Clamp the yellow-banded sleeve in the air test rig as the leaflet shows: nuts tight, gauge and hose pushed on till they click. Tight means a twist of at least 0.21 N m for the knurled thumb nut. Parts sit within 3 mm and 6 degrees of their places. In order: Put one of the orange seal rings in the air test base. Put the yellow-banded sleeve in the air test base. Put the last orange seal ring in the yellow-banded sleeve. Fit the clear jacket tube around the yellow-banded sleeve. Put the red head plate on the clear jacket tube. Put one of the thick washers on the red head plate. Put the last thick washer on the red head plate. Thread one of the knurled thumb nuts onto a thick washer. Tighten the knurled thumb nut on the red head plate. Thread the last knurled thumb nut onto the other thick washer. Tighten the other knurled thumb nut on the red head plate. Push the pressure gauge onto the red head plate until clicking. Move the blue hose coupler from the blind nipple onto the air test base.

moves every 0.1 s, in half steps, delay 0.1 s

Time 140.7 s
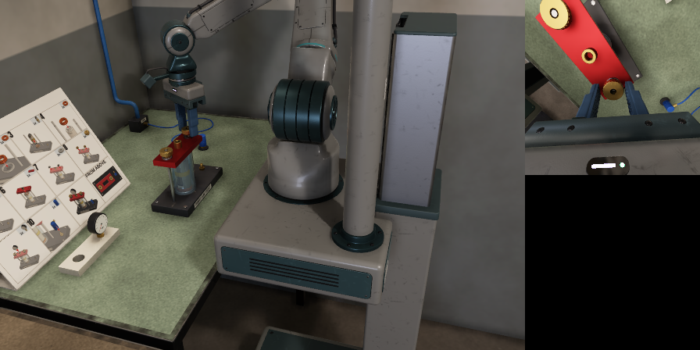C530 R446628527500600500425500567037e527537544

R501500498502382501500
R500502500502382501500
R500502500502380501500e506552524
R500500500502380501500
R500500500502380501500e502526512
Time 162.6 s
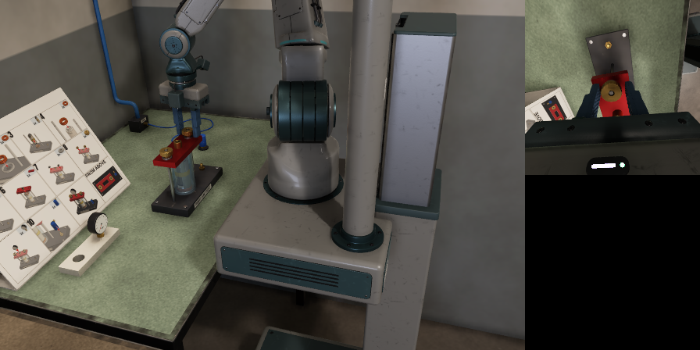C530 R446630527500600500595500468037e510510517

R500500500500380500500
R498500499502380501500
R498500499502380501500
R501500498502382501500
R501500498500382500500
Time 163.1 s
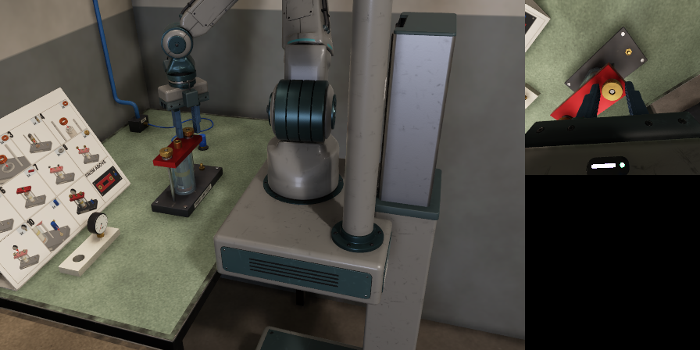C530 R446629527500600500575500566037e519520530

R500500500500380500500
R500500500502380501500
R500500500502380501500
R501500498502382501500
R500500500502382501500e518556537
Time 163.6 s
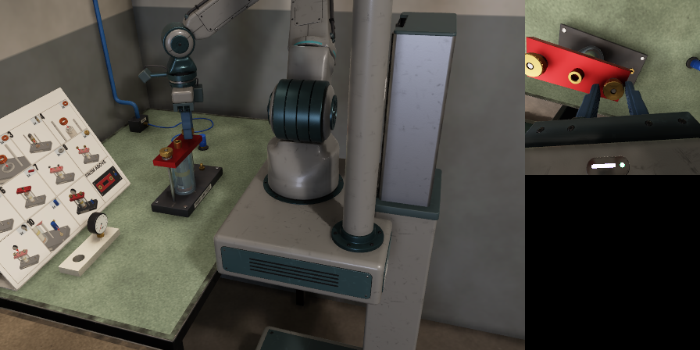C530 R446629527500600500481500598037e525532541

R500500500502380501500
R500500500502380501500
R500500500502380501500e508552529
R500502500502380501500
R500502500502380501500
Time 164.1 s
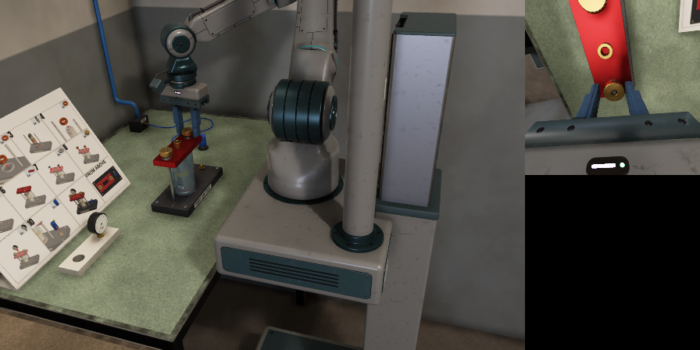C530 R446629527500600500403500523037e529548550

R500500500502382501500e503548520
R499498497502390501500e502528512
R500500500500406500500e497504501
R500500500502432501500
R500500500500466500500
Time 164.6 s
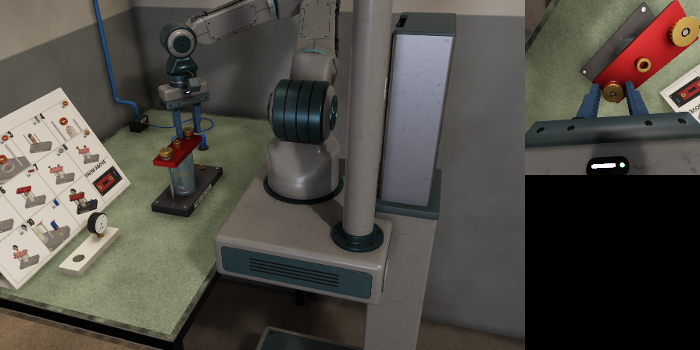C530 R446629527500600500419500441037e530553553

hold
hold
R498500499500500500484
hold
R500500500
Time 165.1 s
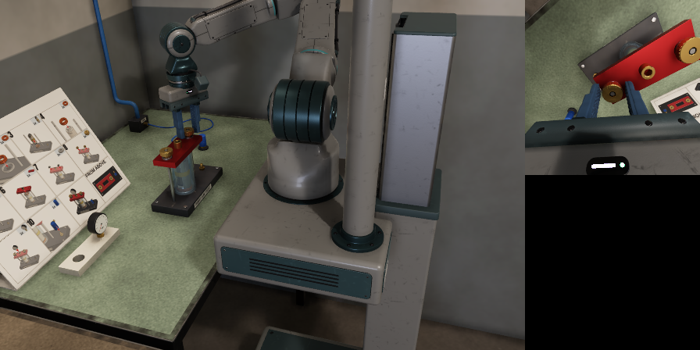C530 R446630527500600500429500429032e530554553

hold
hold
hold
R500500500500528500500
R500500500500558500500
R500500500500586500500
